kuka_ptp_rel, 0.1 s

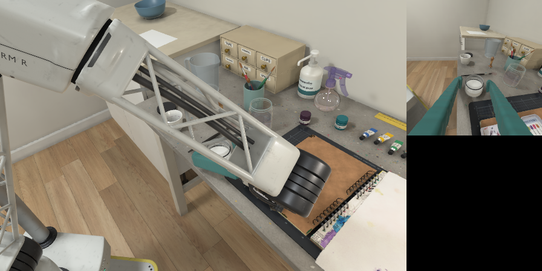R joints -7 22 113 50 80 42, 592 379 45, -41 71 -57, 87 50 0, 104. Torso joints 105. Camera 696 -217 643, -18 73 -66, 98 15 -10

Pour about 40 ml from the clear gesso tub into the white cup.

PTP_REL {A1 0.00, A2 -0.06, A3 -0.01, A4 -0.03, A5 -0.05, A6 -0.10}
GRIP(106.5)
